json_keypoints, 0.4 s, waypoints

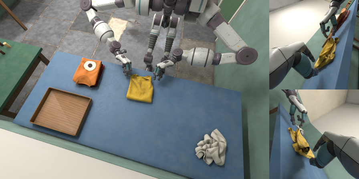R 591 -208 60, 71 26 -65, 32 71 63, 16, tips 22 32 153, 23 84 155, 9 55 93. L 566 40 60, 75 -12 -65, -43 65 -62, 16, tips 21 -33 153, 23 -84 155, 9 -54 93. Base. Camera 1121 14 1053, -38 -12 -92, -25 97 -2
{"right": {"points": [505.4, -239.3, 138.7, 584.9, -221.0, 48.9, 596.6, -195.3, 71.8], "thumb": [21.7, 32.4, 153.1], "index": [23.0, 83.8, 155.2], "middle": [8.7, 54.6, 92.6]}, "left": {"points": [476.1, 54.4, 137.6, 558.5, 51.5, 48.5, 573.9, 28.0, 70.8], "thumb": [20.9, -32.8, 153.0], "index": [23.0, -83.7, 154.8], "middle": [8.7, -54.4, 92.8]}, "base": [0.0, 0.0, 0.000]}

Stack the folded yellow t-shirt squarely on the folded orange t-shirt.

{"right": {"points": [611.1, -245.0, 214.2, 660.3, -227.0, 104.6, 685.7, -208.5, 125.6], "thumb": [21.5, 30.3, 153.0], "index": [22.2, 85.5, 154.3], "middle": [8.7, 54.5, 92.7]}, "left": {"points": [590.6, 78.7, 215.4, 637.8, 67.2, 104.0, 666.5, 51.4, 124.5], "thumb": [20.9, -30.8, 153.0], "index": [22.0, -85.3, 154.8], "middle": [8.7, -54.0, 93.0]}, "base": [0.0, 0.1, 0.000]}
